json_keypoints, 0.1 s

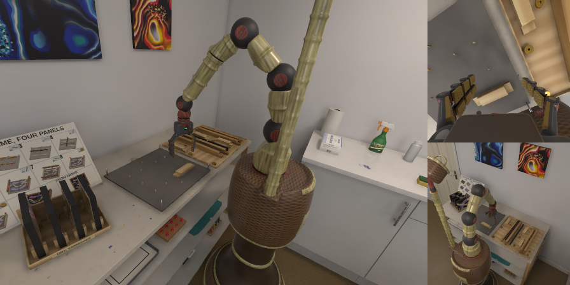R 494 80 945, -1 1 -100, -43 -90 0, 112. Base. Camera -107 872 1515, 41 -79 -45, -86 -50 10
{"arm": {"points": [494.5, 78.8, 1065.4, 522.3, 139.4, 945.7, 464.8, 20.2, 945.1]}, "base": [0.0, 0.0, 0.000]}

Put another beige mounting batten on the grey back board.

{"arm": {"points": [531.7, 42.5, 1065.8, 576.8, 90.6, 945.7, 485.9, -5.8, 946.0]}}
